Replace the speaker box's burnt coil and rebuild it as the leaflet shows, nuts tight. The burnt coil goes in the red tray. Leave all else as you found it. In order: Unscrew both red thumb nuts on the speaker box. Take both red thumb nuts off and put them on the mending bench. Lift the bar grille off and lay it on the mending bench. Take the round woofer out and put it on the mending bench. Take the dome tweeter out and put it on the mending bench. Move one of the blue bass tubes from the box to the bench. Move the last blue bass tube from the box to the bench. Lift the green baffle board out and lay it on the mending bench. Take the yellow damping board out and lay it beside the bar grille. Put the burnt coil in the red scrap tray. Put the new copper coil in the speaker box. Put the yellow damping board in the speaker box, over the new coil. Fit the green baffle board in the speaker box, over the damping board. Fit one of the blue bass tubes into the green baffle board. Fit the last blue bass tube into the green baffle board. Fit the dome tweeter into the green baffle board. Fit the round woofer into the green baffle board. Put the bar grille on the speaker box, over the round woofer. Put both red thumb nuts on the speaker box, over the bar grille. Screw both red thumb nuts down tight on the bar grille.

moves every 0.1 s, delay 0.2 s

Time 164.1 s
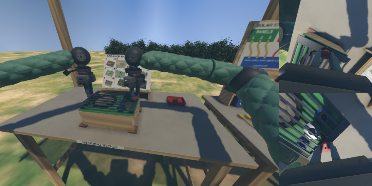C525 R494563366500600500570500571027e617528344 L427563377500600500492500600027e327535305

R501503499500514500500 L501503499500514500500
R501500498500528500500 L501500499500528500500
R501499498500541500500e499488497 L501499499500541500500
R501499498500550500500 L501499499500550500500e502504504
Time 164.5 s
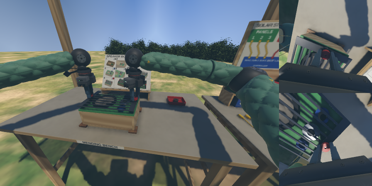C525 R494564366500600500580500560027e617528344 L427565377500600500506500600027e327536305

R501499498500554500500 L501499499500554500500
R501499498500556500500 L501499499500556501500
R501499498500556500500e497483496 L501499499500556500500e502506505
R501499498500557500500 L501499499500556500500
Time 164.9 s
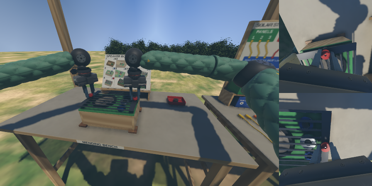C525 R494564367500600500600500491027e618520341 L427564377500600500572500569027e327538306

R501499498500555500500e497483495 L501499498500555501500
R501499498500555500500 L501499498500555500500
R501499498500555500500e496482494 L501499498500556500500e502505504
R501499498500556500500 L501499498500556501500
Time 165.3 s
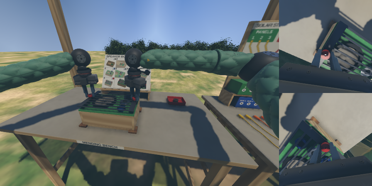C525 R494564366500600500559500420027e617511338 L427565377500600500600500493027e327541306

R501499498500557500500e494481493 L500499498500556500500
R501499498500555500500 L501499499500555500500
R501499498500555500500e493480493 L500499499501556501500e502505504
R501499498500555500500 L500499499501556500500
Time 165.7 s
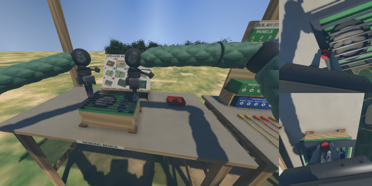C525 R494564367500600500480500402027e616501334 L427564377500600500562500422027e327542307

R501499498500555500500e491478492 L500499499500555500500
R501499498500556500500 L500499499500555500500
R501499498500557500500 L500499499501556500500e502506504
R501499498500555500500 L500499499501555500500
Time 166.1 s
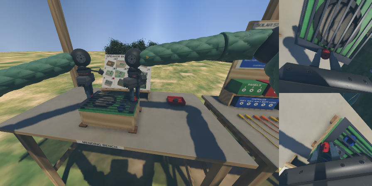C525 R494564367500600500414500449027e614491329 L427565377500600500483500401027e327545308

R501499498500556500500e485475488 L500499499501556500500e502505504
R501499498500556500500 L500499499501556500500
R501499498500555500500 L500499499501556500500
R501499498500555500500e481475487 L501499499501555500500e502505504
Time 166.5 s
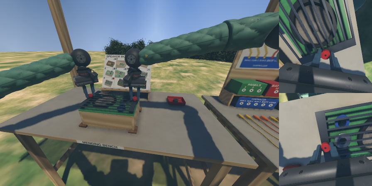C525 R494564367500600500404500530027e609479322 L427565377500600500416500446027e328546309

R501499498500555500500 L501499499501555500500
R501499498500554500500 L501499499501554500500
R501499498500547500500 L501499499500547500500e502506504
R501499498500536500515 L501499499500536500514
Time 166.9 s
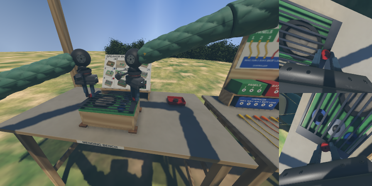C525 R494564367500600500457500590027e602467314 L427565377500600500403500525027e328548310

R501499498500520500509 L501499499501521500509
R501499498500507500500
R501499499 L501498499500501500500
hold
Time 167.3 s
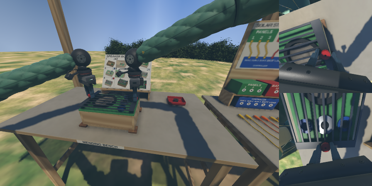C525 R495564367500600500499500600041e599462310 L427565377500600501424500565041e328549310

hold
hold
hold
R501499499500486500500 L501498499500486500500
R501499499500471500500e507518516 L501498499500470500500
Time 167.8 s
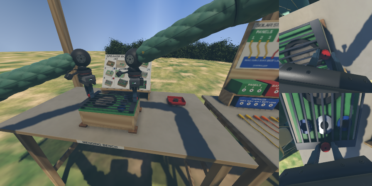C525 R495564367500600500499500600036e598462310 L427565377500600500424500565036e328549310

R501499499500458500500 L502499499500457500500e500497500
R501498499500449500500 L501498499500449500500
R501499499500445500500 L501498499500446500500
R501499499500444500500 L501499499500444500500e500498500
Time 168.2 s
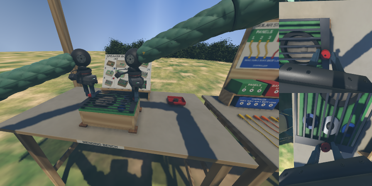C525 R494565367500600500453500588036e605470317 L427565377500600500402500521036e328548309

R501499499500444500500 L501498499500444500500
R501498499500445500500e509531520 L500497498500445500500e501495500
R501499498500445500500 L501498498500445500500
R500499498500445501500e506530518 L501498498500445500500
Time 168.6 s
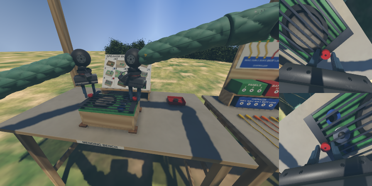C525 R495564367500600500403500525036e611483325 L427565377500600500418500443036e328546308

R501499499500445501500 L501499499500445500500
R501499499500445500500 L501498499500445500500e501497501
R501499499500444500500 L501498499500444500500
R500499499500445500500e501527515 L501498499500444500500e501495501
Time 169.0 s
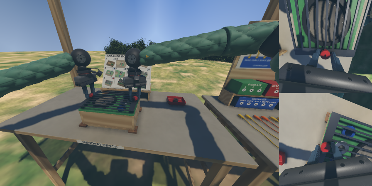C525 R495564367500600500417500445036e615495331 L427565377500600500487500401036e327544308

R501499499500445500500 L501499499500444500500
R501498498500445500500e500525513 L501498499500445500500
R501499499500445500500 L501499499500445500500
R501499499500444500500 L501498499500444500500e501496501
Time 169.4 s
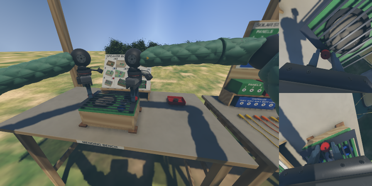C525 R494564367500600500484500401036e617505335 L427565377500600500565500424036e327542307

R501500499500444500500 L501498499500444500500
R501499499500444500500e498522510 L501497499500444500500
R501499499500445500500 L501498499500445500500e500497500
R500498498500445500500 L501498498501445500500
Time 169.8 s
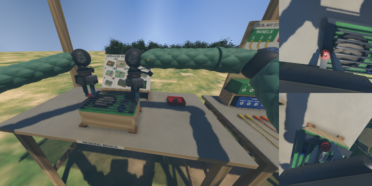C525 R494565366500600500563500422036e618514339 L427565377500600500600500497036e327540306

R500498498500444500500 L501498498501445500500e501495500
R501499499500444500500 L501499499500444500500
R501499499500445500500e496520508 L501498499500445499500
R501499499500447499500 L501498499500447500500
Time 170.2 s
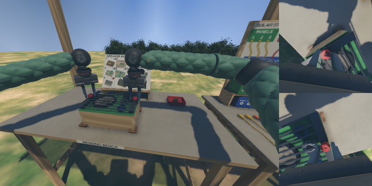C525 R494564366500600500600500495036e618523342 L427565377500600500569500572036e327537305

R501499499500454500500 L500498499500454500500e502497502
R501499499500464500500 L501499499500464500500
R501499499500480500500 L501498498500480500500
hold
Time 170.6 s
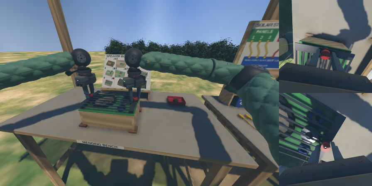C525 R495564367500600500578500563036e617529344 L426565377500600500503500600036e327536305

L501498499
R501498498500500500485 L501498499501500500485
hold
L501499499500500500500
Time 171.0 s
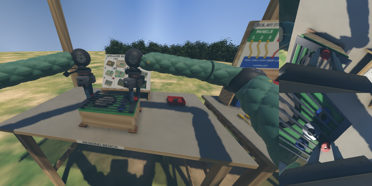C525 R494564367500600500570500571036e617530345 L427565377500600500492500600036e327536305

hold
hold
hold
R501499499501514500500 L502499499500514500500
R501499499501530500500e498493499 L502499499500529500500
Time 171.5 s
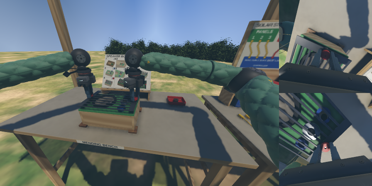C525 R494564366500600500570500571027e617530345 L426565377500600500491500600027e327536304

R501499499500543500500 L501499499500543500500e503503505
R501499499500551500500 L501499499500552500500
R501499499501555500500e499485496 L501499499500556501500
R501499499501556500500 L501499499500556501500
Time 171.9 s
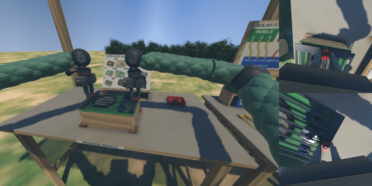C525 R494564366500600500595500531027e617525343 L427565377500600500538500592027e327537305

R501499499500556500500e498483495 L501499499500556500500e502505505
R501499499500557500500 L501499498500556500500
R501499499501555500500e497483495 L501499498500555501500
R501499499500555500500 L501499498500556501500
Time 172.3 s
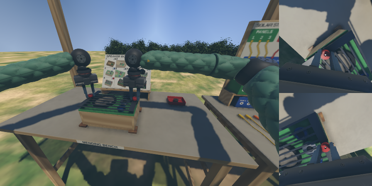C525 R494565367500600500587500450027e617516340 L427565377500600500594499533027e327539306

R501499499500555500500e496482494 L501499498500555500500e502505505
R501499499501556500500 L501499498500556501500
R501499499501556500500 L500499498500556501500
R502499499500556500500e494480493 L501499498500557501500e502506505
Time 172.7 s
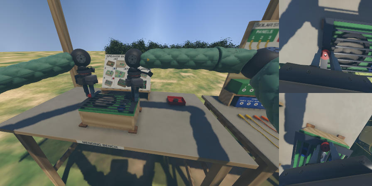C525 R494565366500600500522500402027e617507336 L427565377500600500589500454027e327541307

R501499499500556500500 L500499499500556500500
R501499498500555500500 L500499499500555500500
R501499498500555500500e491479492 L500499499501555501500e502505504
R501499498500557500500 L500499499501556500500
